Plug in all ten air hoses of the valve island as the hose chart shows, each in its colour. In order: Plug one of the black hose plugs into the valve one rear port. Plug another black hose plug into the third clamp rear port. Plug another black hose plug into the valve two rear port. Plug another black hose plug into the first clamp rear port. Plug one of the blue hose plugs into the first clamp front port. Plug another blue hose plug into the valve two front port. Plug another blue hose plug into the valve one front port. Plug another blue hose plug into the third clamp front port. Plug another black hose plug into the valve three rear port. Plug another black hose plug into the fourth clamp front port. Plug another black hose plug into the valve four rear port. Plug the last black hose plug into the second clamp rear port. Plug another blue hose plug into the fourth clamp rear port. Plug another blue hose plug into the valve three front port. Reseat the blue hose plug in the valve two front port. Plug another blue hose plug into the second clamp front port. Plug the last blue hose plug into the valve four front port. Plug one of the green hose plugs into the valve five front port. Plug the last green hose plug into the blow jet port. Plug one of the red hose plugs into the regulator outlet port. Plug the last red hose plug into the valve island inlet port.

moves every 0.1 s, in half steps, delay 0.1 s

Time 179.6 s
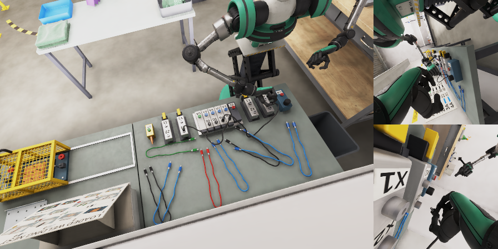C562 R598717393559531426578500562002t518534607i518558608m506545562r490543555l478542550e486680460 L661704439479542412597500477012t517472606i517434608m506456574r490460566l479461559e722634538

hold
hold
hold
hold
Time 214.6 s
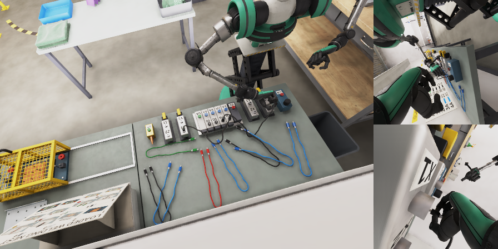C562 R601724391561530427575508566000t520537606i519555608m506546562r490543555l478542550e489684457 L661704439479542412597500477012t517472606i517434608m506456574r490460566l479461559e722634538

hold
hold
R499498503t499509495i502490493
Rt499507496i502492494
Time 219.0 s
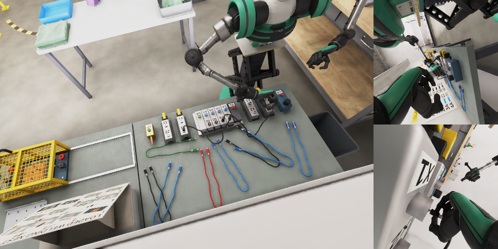C562 R601723391561531427575508566002t519534607i518557608m506546562r490543555l478542550e489684457 L661704439479542412597500477012t517472606i517434608m506456574r490460566l479461559e722634538

R502490499
R500488500
R495490503
R493494507
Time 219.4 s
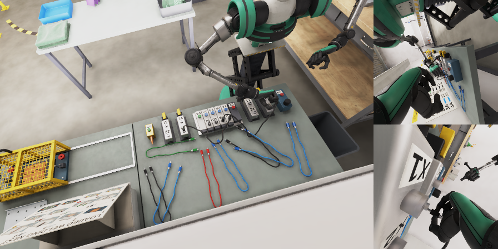C562 R601722391561531427575508566002t519534607i518557608m506546562r490543555l478542550e488682457 L661704439479542412597500477012t517472606i517434608m506456574r490460566l479461559e722634538

R493498507
R495500506
R495500503
hold
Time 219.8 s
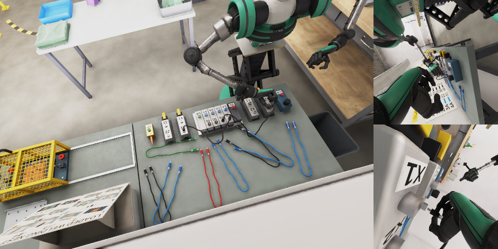C562 R600721393561531427575508566002t519534607i518557608m506546562r490543555l478542550e487681458 L661704439479542412597500477012t517472606i517434608m506456574r490460566l479461559e722634538

R497498499
hold
R498500501
hold
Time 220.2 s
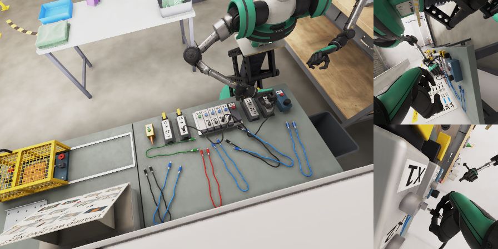C562 R600721393561531427575508566002t519534607i518557608m506546562r490543555l478542550e487681458 L661704439479542412597500477012t517472606i517434608m506456574r490460566l479461559e722634538

hold
hold
hold
hold
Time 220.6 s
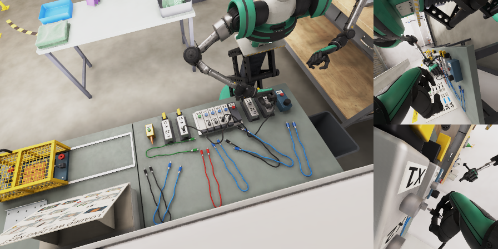C562 R600721393561531427575508566002t519534607i518557608m506546562r490543555l478542550e487681458 L661704439479542412597500477012t517472606i517434608m506456574r490460566l479461559e722634538

hold
hold
hold
hold
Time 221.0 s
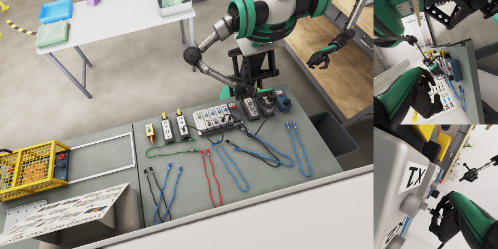C562 R600721393561531427575508566002t519534607i518557608m506546562r490543555l478542550e487681458 L661704439479542412597500477012t517472606i517434608m506456574r490460566l479461559e722634538

Rt499508496
hold
hold
hold
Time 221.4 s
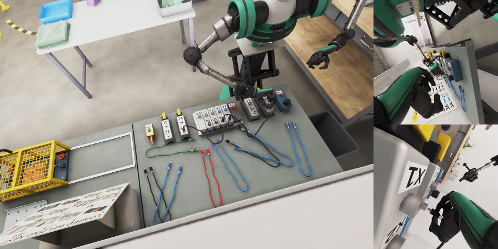C562 R600721393561531427575508566002t518534607i518557608m506546562r490543555l478542550e487681458 L661704439479542412597500477012t517472606i517434608m506456574r490460566l479461559e722634538

hold
hold
hold
hold
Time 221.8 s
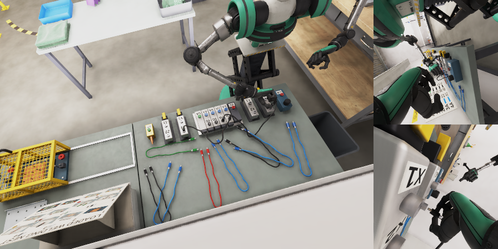C562 R600721393561531427575508566002t518534606i518557608m506546562r490543555l478542550e487681458 L661704439479542412597500477012t517472606i517434608m506456574r490460566l479461559e722634538

hold
hold
hold
hold
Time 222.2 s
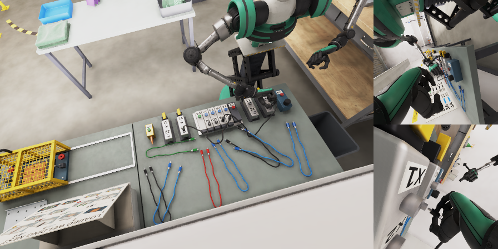C562 R600721393561531427575508566002t518534606i518557608m506546562r490543555l478542550e487681458 L661704439479542412597500477012t517472606i517434608m506456574r490460566l479461559e722634538

hold
hold
hold
hold
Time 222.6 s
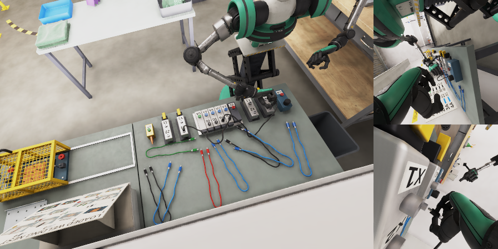C562 R600721393561531427575508566002t518534606i518557608m506546562r490543555l478542550e487681458 L661704439479542412597500477012t517472606i517434608m506456574r490460566l479461559e722634538

hold
hold
hold
R502500499
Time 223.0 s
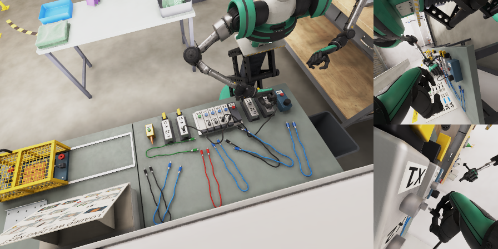C562 R600721393561531427575508566002t518534606i518557608m506546562r490543555l478542550e487681458 L661704439479542412597500477012t517472606i517434608m506456574r490460566l479461559e722634538

hold
R503502498
R503502498
R502504499
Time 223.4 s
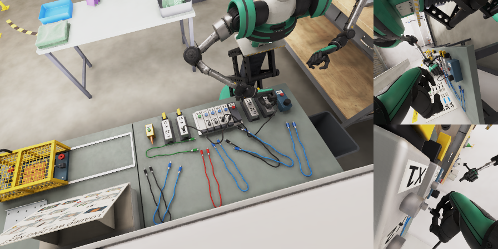C562 R600722393561531427575508566002t517534606i518557608m506546562r490543555l478542550e488682458 L661704439479542412597500477012t517472606i517434608m506456574r490460566l479461559e722634538

R500504500
R500506500
R500506500
R499506503
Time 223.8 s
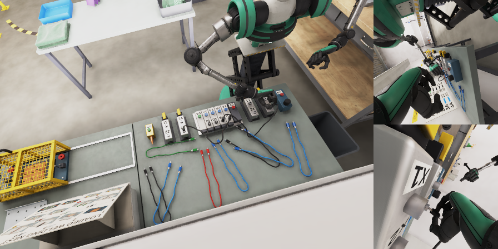C562 R600723392561530427575508566002t517534606i518557608m506546562r490543555l478542550e488683458 L661704439479542412597500477012t517472606i517434608m506456574r490460566l479461559e722634538

R499506503
Rt501510495i502490494
Rt502512494i502489493
R500498500t503514493i503487492
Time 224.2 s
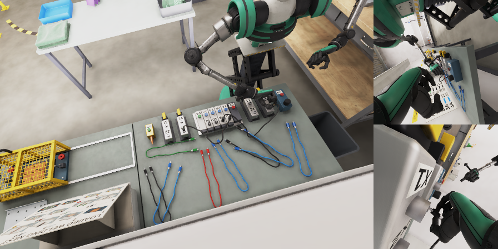C562 R600723393561530427575508566002t516534606i518557608m506546562r490543555l478542550e488683458 L662704439479542412597500477012t517472606i517434608m506456574r490460566l479461559e722634538

hold
hold
hold
R500500500
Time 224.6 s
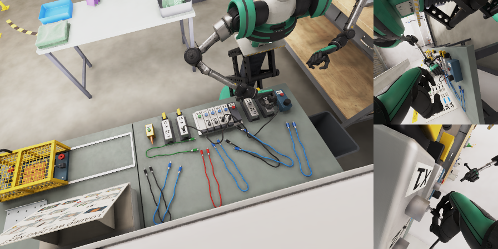C562 R600723393561531427575508566002t517534606i518557608m506546562r490543555l478542550e488683458 L661704439479542412597500477012t517472606i517434608m506456574r490460566l479461559e722634538

hold
Rt501508497i502492496
hold
hold
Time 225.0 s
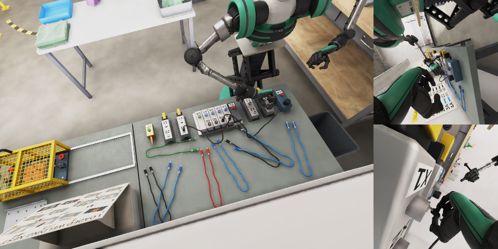C562 R600723393561531427575508566002t518534606i519557608m506546562r490543555l478542550e488683458 L661704439479542412597500477012t517472606i517434608m506456574r490460566l479461559e722634538

hold
hold
hold
hold
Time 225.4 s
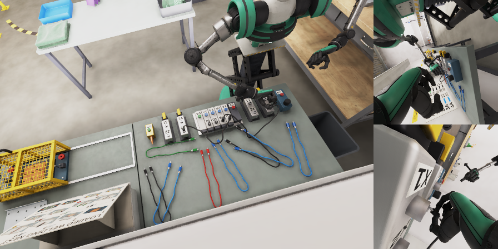C562 R600723393561531427575508566002t518534607i520557608m506546562r490543555l478542550e488683458 L661704439479542412597500477012t517472606i517434608m506456574r490460566l479461559e722634538

hold
hold
hold
hold
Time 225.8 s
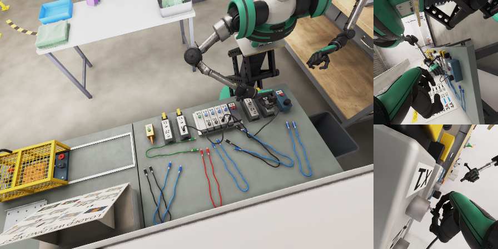C562 R600723393561531427575508566002t518534607i520557608m506546562r490543555l478542550e488683458 L661704439479542412597500477012t517472606i517434608m506456574r490460566l479461559e722634538

hold
hold
hold
hold
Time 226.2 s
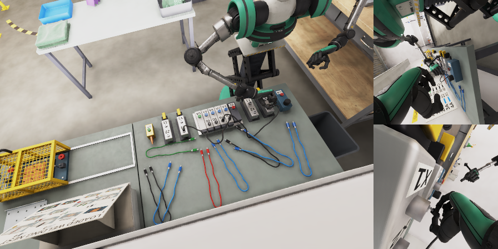C562 R600723393561531427575508566002t518534607i520557608m506546562r490543555l478542550e488683458 L661704439479542412597500477012t517472606i517434608m506456574r490460566l479461559e722634538

hold
hold
hold
hold
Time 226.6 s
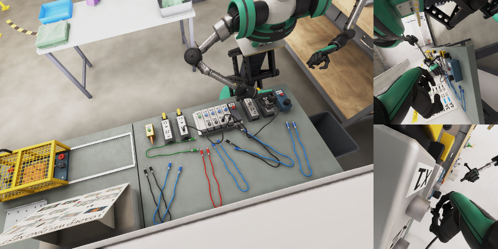C562 R600723393561531427575508566002t518534607i520557608m506546562r490543555l478542550e488683458 L661704439479542412597500477012t517472606i517434608m506456574r490460566l479461559e722634538

hold
hold
hold
hold
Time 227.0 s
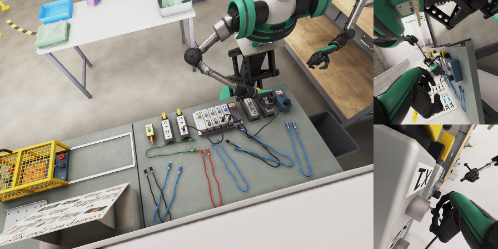C562 R600723393561531427575508566002t518534607i520557608m506546562r490543555l478542550e488683458 L661704439479542412597500477012t517472606i517434608m506456574r490460566l479461559e722634538

hold
hold
R505498494500496500500
R510496486500492500500
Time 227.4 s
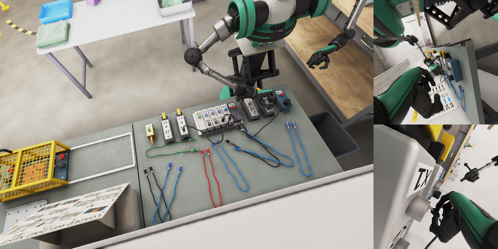C562 R600723393561531427575508566002t518534607i520557608m506546562r490543555l478542550e488683458 L661704439479542412597500477012t517472606i517434608m506456574r490460566l479461559e722634538

R515496480499492498500
R516500481500494500500
R515504483
R511506485t502509496
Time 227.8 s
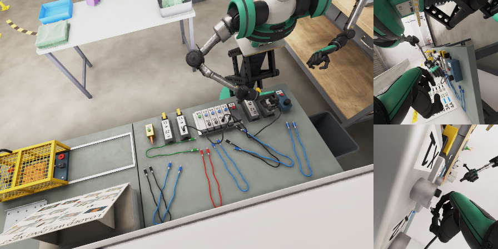C562 R603723389565530430571508570002t518534607i520557608m506546562r490543555l478542550e492686454 L661704439479542412597500477012t517472606i517434608m506456574r490460566l479461559e722634538

R509514489
R505518494
R502514499
R497506502
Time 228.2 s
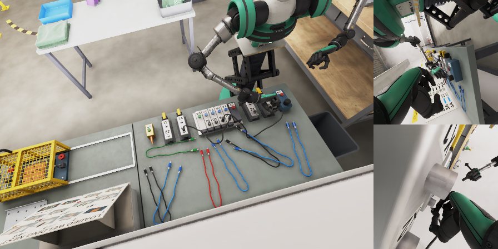C562 R605726387565531430571508570002t519534606i520557608m506546562r490543555l478542550e494689454 L661704439479542412597500477012t517472606i517434608m506456574r490460566l479461559e722634538

R493500505
R493498507
R494498509
R494498509
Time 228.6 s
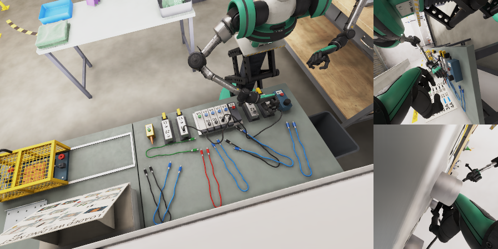C562 R604726388565530430571508570002t519534606i520557608m506546562r490543555l478542550e493688455 L661704439479542412597500477012t517472606i517434608m506456574r490460566l479461559e722634538

R494496509
R493496507
R491496508i501491495
R492496510t502511494i501489493
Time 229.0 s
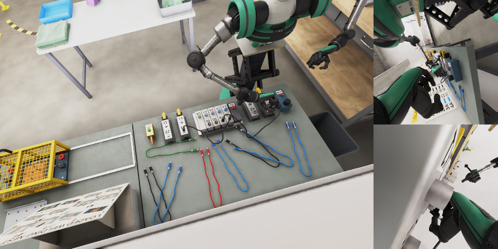C562 R603725389565530430571508570002t519534607i519558609m506546562r490543555l478542550e492687456 L662704439479542412597500477012t517472606i517434608m506456574r490460566l479461559e722634538

R492496510t502510495i501491494
R494496509t501507497i501494496
R495494506
R496494505t500509496i501492495
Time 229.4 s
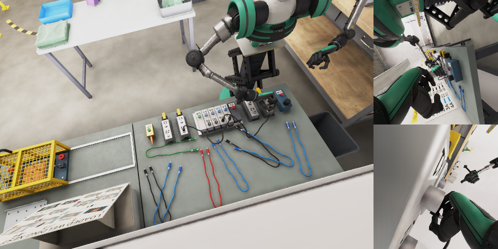C562 R601725391565531430571508570000t520536606i519555607m506546562r490543555l478542550e490685457 L661704439479542412597500477012t517472606i517434608m506456574r490460566l479461559e722634538

R497494502t500506497i500494497
R499494503
hold
hold
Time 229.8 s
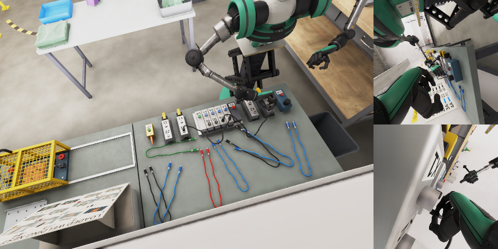C562 R601724391565530430571508570000t520536606i519556607m506546562r490543555l478542550e490685457 L661704439479542412597500477012t517472606i517434608m506456574r490460566l479461559e722634538

hold
Rt500507496i501493496
Rt500507497i501494497
hold
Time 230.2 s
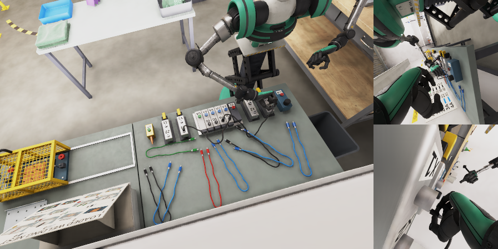C562 R601724391565530430571508570000t520536606i519556607m506546562r490543555l478542550e490685457 L661704439479542412597500477012t517472606i517434608m506456574r490460566l479461559e722634538

Ri501494496
hold
hold
hold
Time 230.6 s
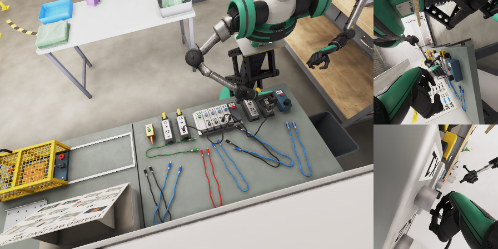C562 R601724391565530430571508570000t520536606i519556607m506546562r490543555l478542550e490685457 L661704439479542412597500477012t517472606i517434608m506456574r490460566l479461559e722634538

R500494500
R500490500
R500488500
R498490501
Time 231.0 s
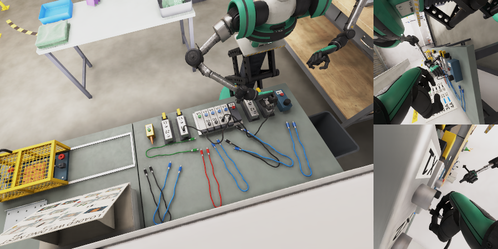C562 R601723391565531430571508570000t520536606i519556607m506546562r490543555l478542550e489684456 L661704439479542412597500477012t517472606i517434608m506456574r490460566l479461559e722634538

R498494501499502498500
R498496501
R498500504
hold
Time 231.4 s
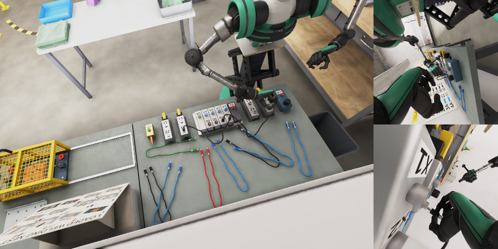C562 R601721391564530430572508569000t520536606i519556607m506546562r490543555l478542550e489683457 L661704439479542412597500477012t517472606i517434608m506456574r490460566l479461559e722634538

R496502505500502500500
R497502502
R496504505
R496504505t498507497
